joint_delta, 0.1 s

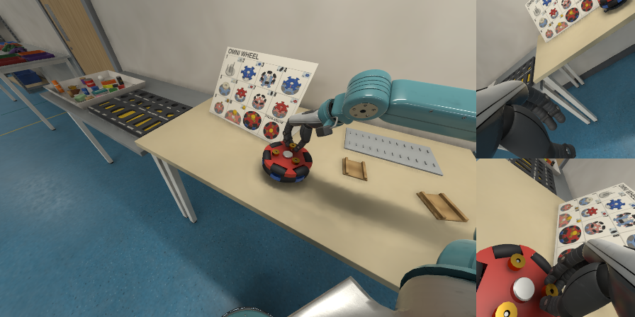R joints 135 85 -115 130 70 -64 45, 479 -337 88, 3 0 -100, 99 10 3, 13, tips 14 33 124, 24 62 125, 7 62 125. L joints -8 75 61 131 105 -91 1, 363 360 173, 0 0 -100, -82 58 0, 31, tips 15 -24 125, 24 -70 126, 6 -70 125. Torso joints 198. Base. Head -23 44. Camera 192 -32 404, 66 -27 -70, -38 -92 0

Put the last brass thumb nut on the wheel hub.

R476414514539399329860487t503511497i499494498m500496499 L500500500500500500499499t500500500m500501500 B500500500 E501500
